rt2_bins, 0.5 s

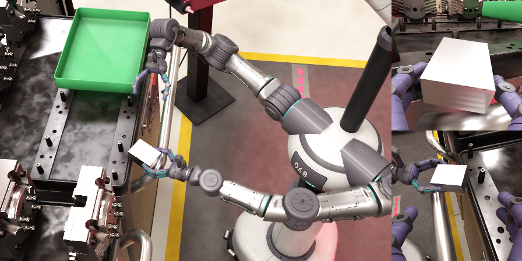R 328 -389 1011, 69 49 -53, 58 -82 0, 68, tips 0 -40 96, 8 39 97, -8 39 97. L 413 -282 910, 42 -91 -3, -91 -42 -5, 52, tips 0 34 96, 8 -29 97, -8 -30 97. Camera 768 267 1940, -40 -43 -81, -76 65 3

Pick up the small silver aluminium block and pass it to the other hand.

0 128 128 128 128 128 128 47 128 128 128 128 128 128 128 128 128 128 128 129 128 128 128 159 128 94 114 128 156 118 128 156 118
